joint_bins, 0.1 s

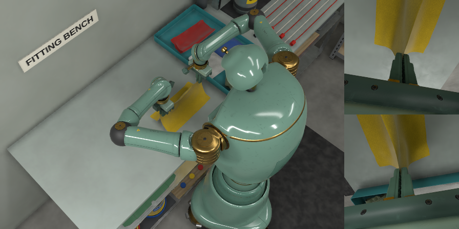R joints 92 38 -99 116 108 -97 19, 447 -139 858, -4 0 -100, 100 -1 -4, 2. L joints 92 35 -100 114 109 -97 20, 447 121 858, -4 1 -100, -100 1 4, 2. Torso joints 290. Base. Camera -157 711 2330, 33 -36 -87, -73 -69 1

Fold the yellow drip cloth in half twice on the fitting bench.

135 129 129 131 139 124 129 11 135 129 129 131 138 125 131 11 128 128 128 128
